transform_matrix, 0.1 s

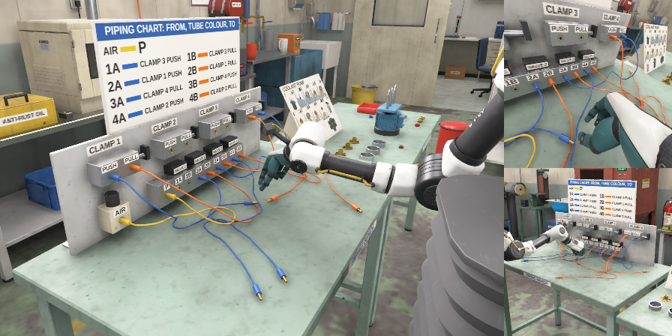R 555 -417 58, 43 19 -88, 40 -92 -1, 11, tips 15 29 124, 15 65 126, 6 43 74, -10 41 66, -21 39 60. Base. Camera 268 563 528, 29 -88 -38, -95 -31 1
matrix: 0.809 0.396 0.434 0.555 0.346 -0.918 0.192 -0.417 0.475 -0.005 -0.880 0.058; gripper: 0.011; thumb: 0.015 0.029 0.124; index: 0.015 0.065 0.126; middle: 0.006 0.043 0.074; ring: -0.010 0.041 0.066; little: -0.021 0.039 0.060
base: 0.000 0.000 0.000

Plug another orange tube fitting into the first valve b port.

matrix: 0.839 0.307 0.450 0.571 0.268 -0.952 0.151 -0.397 0.474 -0.006 -0.880 0.051; little: -0.021 0.039 0.059
